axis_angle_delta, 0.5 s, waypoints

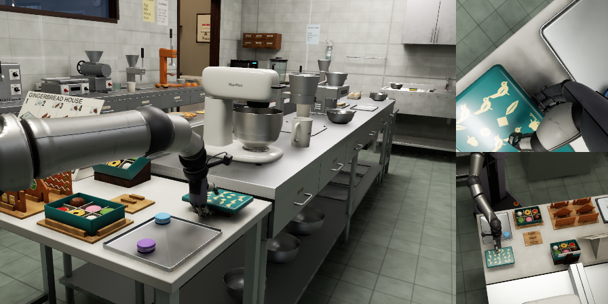R 625 -471 34, 73 -42 -53, -46 26 -85, 39, tips 12 13 104, 17 65 105, 3 65 105, -10 66 102. Base. Camera -407 -485 441, 97 -2 -25, -1 -100 4

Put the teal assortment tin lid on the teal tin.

position: 0.4 -0.2 1.4; rotation: -0.47 -0.88 0.01 14.1; gripper: 3.9; thumb: 0.0 0.0 -0.1; index: 0.0 0.0 0.0; middle: 0.0 0.0 0.0; ring: 0.0 0.0 0.0
base: 0.0 0.0 0.0
